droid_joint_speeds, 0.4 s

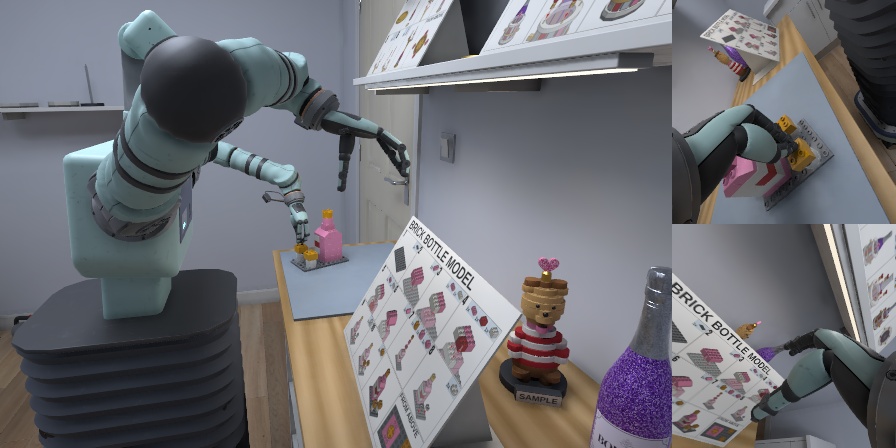R joints 122 87 -80 135 -148 124 -142, 413 -264 383, 16 -27 -95, 93 -27 23, 81, tips 13 -10 103, 18 89 104, 3 89 105. L joints 13 94 -26 114 134 -55 -46, 364 348 82, -1 1 -100, -34 94 1, 0, tips 11 -40 102, 18 -38 104, 3 -40 104. Torso joints 270. Base. Camera 228 -883 504, 19 94 -29, 98 -20 -2

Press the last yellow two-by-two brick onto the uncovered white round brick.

[0.00, 0.00, 0.00, 0.00, 0.00, 0.00, 0.00, 0.00, 0.000, 0.000, 0.000, 0.000, 0.000, 0.000, 0.000, 0.000, 0.000, 0.01, -0.06, -0.03, -0.03, -0.06, 0.01, 0.00, 1.00, 0.008, -0.039, -0.037, -0.004, 0.030, -0.023, 0.002, 0.014, -0.010, 0.000, 0.000, 0.000, 0.000]
